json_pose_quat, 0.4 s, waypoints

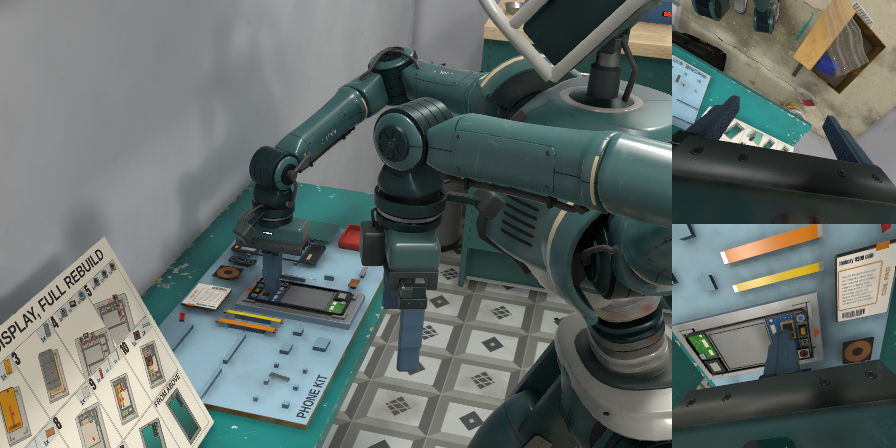R 425 -303 824, 0 0 -100, 94 -34 0, 0. L 307 282 1098, 0 0 -100, 0 100 0, 110. Base. Camera 456 1147 1625, -8 -90 -43, -100 7 4
{"right": {"position": [0.425, -0.303, 0.824], "rotation": [0.002, 0.820, 0.573, -0.001], "gripper": 0.000}, "left": {"position": [0.307, 0.282, 1.098], "rotation": [0.000, 0.000, 1.000, 0.000], "gripper": 0.110}, "base": [0.000, 0.000, 0.000]}

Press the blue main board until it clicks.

{"right": {"position": [0.425, -0.303, 0.819]}}
